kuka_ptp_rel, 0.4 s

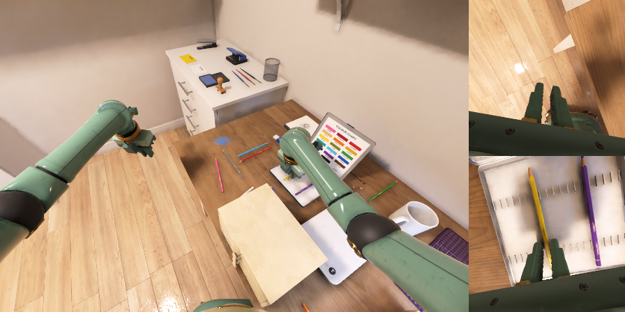R joints 41 9 -29 66 46 -111 116, 558 -221 23, 13 -20 -97, -85 -53 0, 12. L joints 52 34 -41 71 78 -100 43, 593 317 102, 20 -3 -98, -13 -99 0, 12. Torso joints 343. Base. Head 0 50. Camera 141 0 625, 64 0 -77, 0 -100 0

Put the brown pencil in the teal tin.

R: PTP_REL {A1 3.50, A2 2.29, A3 3.25, A4 1.91, A5 5.07, A6 -4.92, A7 -7.01}
L: PTP_REL {A1 0.08, A2 -0.11, A3 -0.04, A4 -0.16, A5 -0.05, A6 0.00, A7 -0.02}
